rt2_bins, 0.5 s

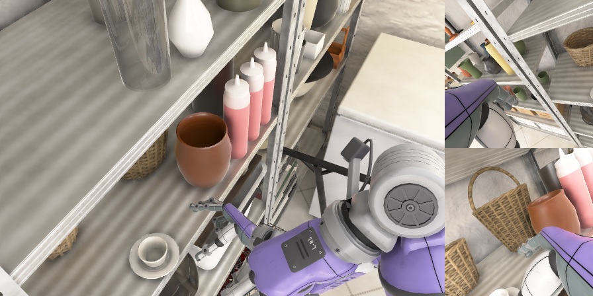R 470 -322 1236, 88 -17 -44, -15 -99 8, 96, tips 15 -12 123, 24 104 125, 7 106 125, -10 41 66. L 417 -49 1529, 0 0 -100, -100 0 0, 96, tips 15 12 123, 21 -106 124, 4 -106 125, -13 -107 122. Camera 529 129 2024, -16 -64 -75, -97 26 -1

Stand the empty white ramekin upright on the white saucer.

1 128 128 128 128 128 128 0 128 128 128 128 128 128 128 128 128 128 128 128 128 128 128 128 128 128 0 128 128 128 128 128 128 128 128 128 128 128 128
